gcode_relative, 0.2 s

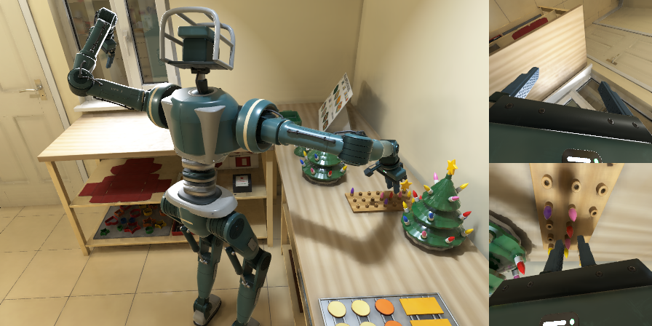R 375 -628 71, 28 -20 -94, 58 81 0, 26. L 83 632 538, 5 64 -77, -2 77 64, 110. Base. Camera -808 -734 835, 71 49 -51, 54 -84 -5

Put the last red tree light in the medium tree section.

T1 G91 G1 X-0.4 Y0.9 Z-14.0
